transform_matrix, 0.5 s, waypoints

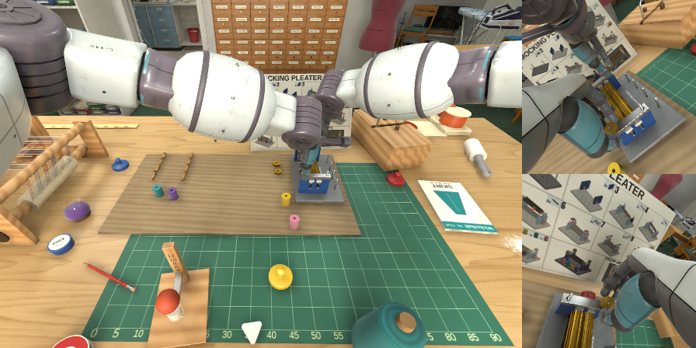R 908 -208 119, 0 -1 -100, 94 -33 0, 19, tips 21 36 153, 35 76 154, 8 75 154. L 740 -131 119, 0 -1 -100, -98 19 0, 19, tips 27 -35 153, 35 -77 156, 8 -73 154. Base. Head 0 41. Camera 193 0 584, 75 0 -66, 0 -100 0
right matrix: 0.327 0.945 -0.005 0.908 0.945 -0.327 -0.008 -0.208 -0.009 -0.002 -1.000 0.119; gripper: 0.019; thumb: 0.021 0.036 0.153; index: 0.035 0.076 0.154; middle: 0.008 0.075 0.154
left matrix: -0.192 -0.981 -0.004 0.740 -0.981 0.192 -0.014 -0.131 0.015 0.001 -1.000 0.119; gripper: 0.019; thumb: 0.027 -0.035 0.153; index: 0.035 -0.077 0.156; middle: 0.008 -0.073 0.154
base: 0.000 0.000 0.000
head: 0.000 0.722

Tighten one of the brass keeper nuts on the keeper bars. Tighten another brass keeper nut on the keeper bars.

right matrix: -0.258 0.966 -0.004 0.908 0.966 0.258 0.000 -0.208 0.001 -0.004 -1.000 0.116; gripper: 0.035; thumb: 0.022 0.030 0.153; index: 0.034 0.085 0.154; middle: 0.009 0.086 0.154
left matrix: 0.385 -0.923 -0.002 0.740 -0.923 -0.385 0.001 -0.131 -0.001 0.001 -1.000 0.116; gripper: 0.037; thumb: 0.022 -0.029 0.153; index: 0.034 -0.087 0.155; middle: 0.008 -0.086 0.155
head: 0.000 0.724
